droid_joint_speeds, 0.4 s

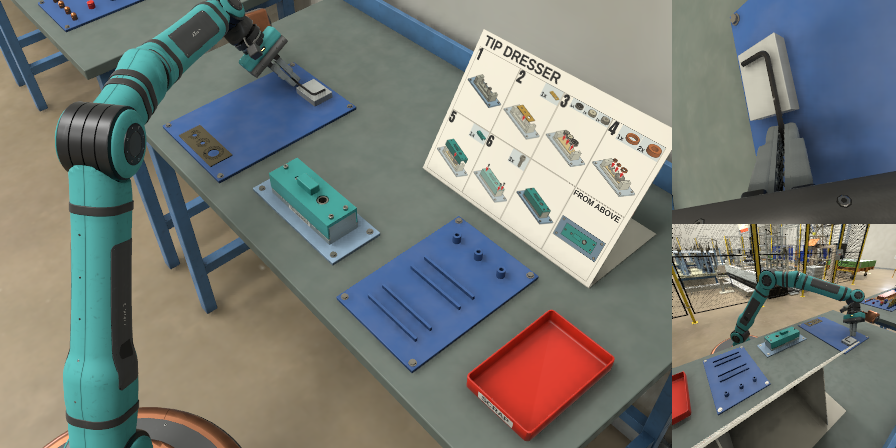R joints -19 28 75 -41 76 -33, 943 149 30, 26 -58 -77, -81 31 -50, 4. Camera -177 -740 1018, 56 40 -72, 52 -85 -7

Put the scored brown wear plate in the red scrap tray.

[-0.02, 0.00, -0.03, 0.01, 0.03, -0.01, 0.83]
